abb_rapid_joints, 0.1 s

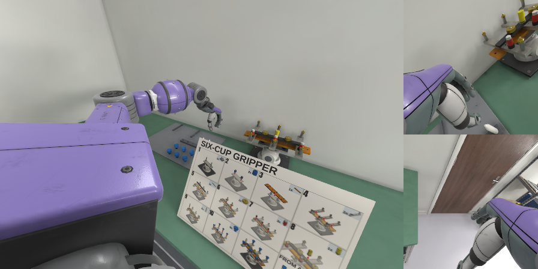R joints 45 110 21 98 103 -92 23, 380 -438 476, 0 0 -100, 98 -18 0, 96, tips 15 -12 123, 21 106 124, 4 106 125, -13 107 122. L joints 103 93 -77 82 84 -52 10, 466 605 183, 2 1 -100, -95 -30 -3, 31, tips 15 -24 124, 23 -70 125, 6 -70 125, -10 -41 65. Torso joints 431. Base. Head 63 32. Camera 127 80 516, 39 76 -52, 89 -45 0
T_ROB_R: MoveAbsJ [45.5,110.0,21.0,98.4,103.4,-91.6,23.0], vmax, fine, tool0;
T_ROB_R: g_MoveTo 96.0;
T_ROB_R: Set_thumb [15.0,-12.0,123.1];
T_ROB_R: Set_index [21.1,105.7,124.2];
T_ROB_R: Set_middle [4.0,106.2,125.3];
T_ROB_R: Set_ring [-12.5,106.7,121.6];
T_ROB_L: MoveAbsJ [102.6,92.6,-77.3,82.4,84.4,-51.5,9.6], vmax, fine, tool0;
T_ROB_L: g_MoveTo 30.9;
T_ROB_L: Set_thumb [14.8,-24.1,124.1];
T_ROB_L: Set_index [23.3,-70.1,125.0];
T_ROB_L: Set_middle [6.2,-70.0,124.8];
T_ROB_L: Set_ring [-10.0,-40.7,65.4];
Set_torso [430.6];
Set_base [0.0,0.0,0.0];
Set_head [63.1,31.5];

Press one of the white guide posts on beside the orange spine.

T_ROB_R: MoveAbsJ [45.4,110.1,21.0,98.4,103.4,-91.5,23.0], vmax, fine, tool0;
T_ROB_R: Set_thumb [14.9,-11.9,123.1];
T_ROB_L: MoveAbsJ [99.3,94.6,-80.4,81.9,87.6,-45.0,7.3], vmax, fine, tool0;
T_ROB_L: g_MoveTo 31.0;
T_ROB_L: Set_thumb [14.9,-24.8,124.2];
T_ROB_L: Set_index [23.3,-69.9,124.9];
T_ROB_L: Set_middle [6.2,-70.5,124.8];
T_ROB_L: Set_ring [-9.9,-40.5,64.9];
Set_base [0.1,0.0,0.0];
Set_head [63.0,31.5];
